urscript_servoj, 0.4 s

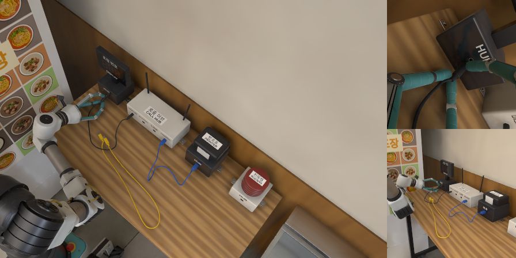R joints 25 -2 -71 80 -44 -80 145, 618 114 18, 90 -16 -41, 6 -89 46, 17, tips 0 -7 200, 27 15 199, -6 3 200. Torso joints 366. Base. Camera -18 -569 1335, 48 18 -86, 49 -86 10
servoj([0.4422, -0.0339, -1.2327, 1.3944, -0.7669, -1.3948, 2.5315])
rq_move(230)
set_thumb([0.000, -0.007, 0.200])
set_index([0.027, 0.015, 0.199])
set_middle([-0.006, 0.003, 0.200])
set_torso([0.366])
set_base([0.000, 0.000, 0.0000])

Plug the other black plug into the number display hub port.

rq_move(234)
set_thumb([0.000, -0.007, 0.199])
set_index([0.024, 0.014, 0.200])
